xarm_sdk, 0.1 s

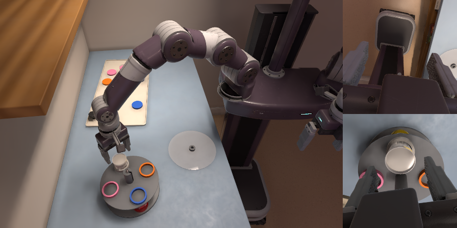R 273 -631 165, 0 0 -100, -67 74 0, 74. L 350 -7 323, 0 0 -100, 0 -100 0, 94. Base. Camera 745 -434 853, -70 0 -72, 0 100 0
right.set_servo_cartesian([273.5, -630.9, 165.0, -179.9, 0.2, -138.1])
right.set_gripper_position(666)
left.set_servo_cartesian([350.2, -6.6, 322.9, -179.9, 0.0, 0.0])
left.set_gripper_position(850)
base.move(0.0, 0.0, 0.0)

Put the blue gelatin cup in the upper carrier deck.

right.set_servo_cartesian([273.1, -630.8, 190.2, -180.1, 0.2, -138.1])
left.set_servo_cartesian([350.3, -6.6, 322.9, -180.0, 0.0, 0.0])
